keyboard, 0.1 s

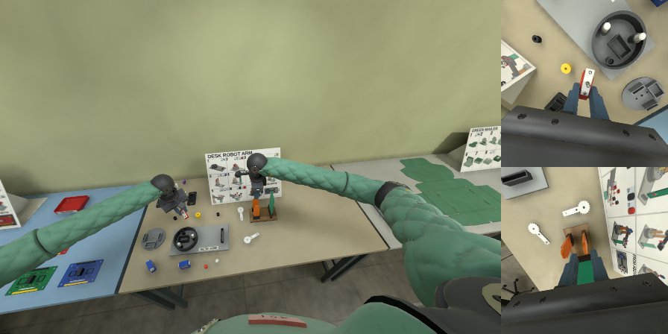R 29 679 515, 0 100 0, -10 0 99, 24. L -333 730 449, 10 99 3, -79 10 -61, 19. Base. Camera 843, 0 69 72, 100 0 0

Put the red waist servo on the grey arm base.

L> r1 s11 k1 q7 l1 x19
